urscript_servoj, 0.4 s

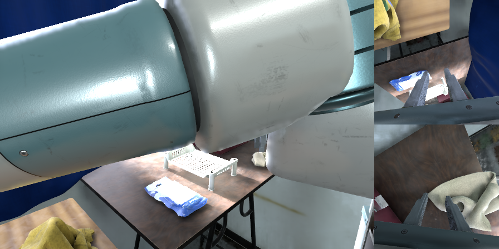R joints 59 102 -98 108 86 -53 148, 277 -662 40, -2 3 -100, -61 79 3, 44. L joints 70 42 -72 99 -84 65 -59, 633 91 204, 6 -61 -79, 93 -25 26, 39. Torso joints 747. Base. Camera 70 454 461, 47 -84 -27, -87 -49 1
servoj([1.0365, 1.7887, -1.7078, 1.8773, 1.5032, -0.9275, 2.5771]) # right
rq_move(167) # right
servoj([1.2243, 0.7299, -1.2487, 1.7299, -1.4611, 1.1299, -1.0266]) # left
rq_move(177) # left
set_torso([0.747])
set_base([0.000, 0.000, 0.0000])

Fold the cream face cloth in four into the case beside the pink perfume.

servoj([1.0230, 1.7685, -1.7270, 1.8614, 1.4941, -0.8951, 2.5849]) # right
set_base([0.000, 0.000, -0.0001])
